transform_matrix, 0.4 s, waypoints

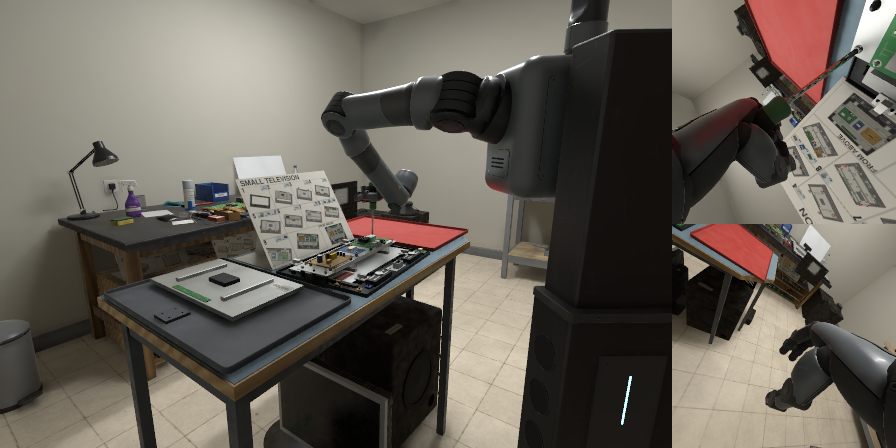R 469 -516 184, 0 0 -100, 84 54 0, 63, tips 16 7 123, 27 86 125, 6 86 125, -16 86 121. L 621 405 175, 24 96 -16, -94 26 19, 0, tips 23 -35 95, 24 -40 69, 6 -39 65, -13 -37 59. Base. Camera -683 453 370, 98 1 -22, 1 -100 -1
right matrix: -0.545 0.838 0.001 0.469 0.838 0.545 0.000 -0.516 -0.001 0.001 -1.000 0.184; gripper: 0.063; thumb: 0.016 0.007 0.123; index: 0.027 0.086 0.125; middle: 0.006 0.086 0.125; ring: -0.016 0.086 0.121
left matrix: -0.229 -0.945 0.235 0.621 -0.105 0.264 0.959 0.405 -0.968 0.195 -0.160 0.175; gripper: 0.000; thumb: 0.023 -0.035 0.095; index: 0.024 -0.040 0.069; middle: 0.006 -0.039 0.065; ring: -0.013 -0.037 0.059
base: 0.000 0.000 0.000

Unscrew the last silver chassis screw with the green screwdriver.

right matrix: -0.545 0.839 0.001 0.470 0.839 0.545 0.000 -0.516 0.000 0.001 -1.000 0.183; gripper: 0.062; thumb: 0.017 0.008 0.123; index: 0.027 0.085 0.125; middle: 0.006 0.087 0.125
left matrix: -0.158 -0.962 -0.221 0.589 -0.188 -0.190 0.964 0.409 -0.969 0.194 -0.151 0.175; thumb: 0.023 -0.036 0.094; index: 0.024 -0.041 0.066; middle: 0.006 -0.040 0.060; ring: -0.013 -0.038 0.058
